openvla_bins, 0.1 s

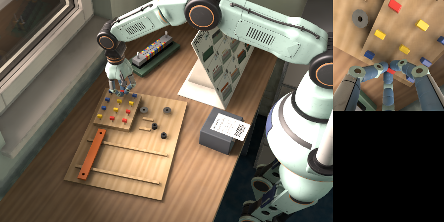R -157 -74 1516, 8 67 74, -97 -10 21, 6, tips 0 -9 146, 11 6 147, -10 5 146. Base. Camera 1149, 1 -66 -75

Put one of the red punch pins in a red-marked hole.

128 123 122 128 128 128 0 128 128 128 128 128 128 128 128 128 128 128 128
